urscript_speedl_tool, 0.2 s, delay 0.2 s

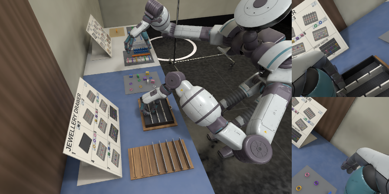R -71 508 1015, 0 100 0, -96 0 -28, 119, tips 21 -14 152, 30 130 154, 6 130 155. L -14 712 656, -6 100 0, 99 5 15, 9, tips 21 -43 153, 30 -73 155, 6 -71 153. Base. Camera 742, -4 68 73, 100 5 0

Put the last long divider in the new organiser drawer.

speedl(in_tool([0.000, 0.000, 0.000, 0.00, 0.00, 0.00]), a=5) # right
rq_move(0) # right
set_thumb([0.000, 0.000, 0.000]) # right
set_index([0.000, 0.000, 0.000]) # right
set_middle([0.000, 0.000, 0.000]) # right
speedl(in_tool([-0.003, -0.008, -0.100, 0.00, 0.00, 0.00]), a=5) # left
rq_move(233) # left
set_thumb([0.000, 0.000, 0.000]) # left
set_index([0.000, 0.000, 0.000]) # left
set_middle([0.000, 0.000, 0.000]) # left
set_base([0.000, 0.000, 0.00])
